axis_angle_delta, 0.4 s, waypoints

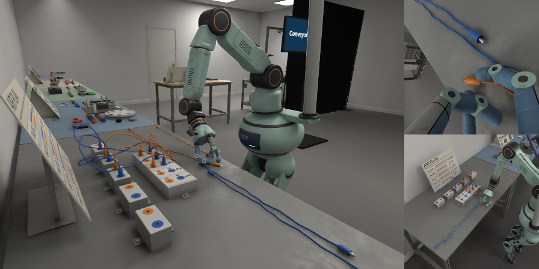R 393 158 21, -1 71 -71, 1 -71 -71, 30, tips 0 28 102, 20 3 140, -20 6 141. Base. Camera 904 837 390, -53 -80 -30, -83 55 1

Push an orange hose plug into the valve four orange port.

position: 0.1 0.1 -0.1; rotation: 0.61 0.17 -0.78 0.6; gripper: 2.7; thumb: 0.0 0.0 0.0; index: -0.8 1.0 0.7; middle: 0.2 0.0 0.3
